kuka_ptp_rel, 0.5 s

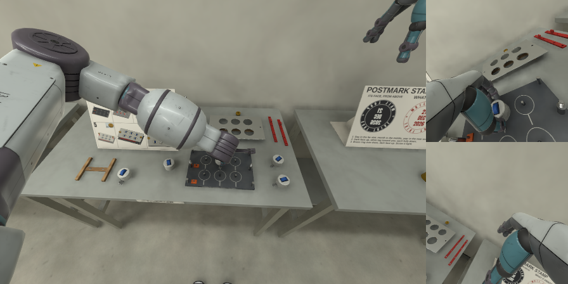R joints -2 121 18 103 -77 50 -152, 669 -466 491, 0 0 -100, 100 0 0, 119, tips 21 -14 152, 30 130 154, 6 130 155. L joints 105 23 -123 119 39 -77 122, 570 -16 51, 0 0 -100, -99 -15 0, 47, tips 21 -25 153, 30 -92 155, 5 -92 154. Torso joints 539. Base. Head 3 50. Camera 144 3 662, 64 3 -77, 4 -100 0

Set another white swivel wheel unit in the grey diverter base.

L: PTP_REL {A1 0.88, A2 0.45, A3 0.78, A4 0.88, A5 1.04, A6 -0.53, A7 -0.56}
L: GRIP(56.9)
L: SET_thumb({thumb_x 0.0, thumb_y 3.2, thumb_z 0.0})
L: SET_index({index_x 0.1, index_y -2.4, index_z 0.0})
L: SET_middle({middle_x 0.0, middle_y -2.5, middle_z 0.1})
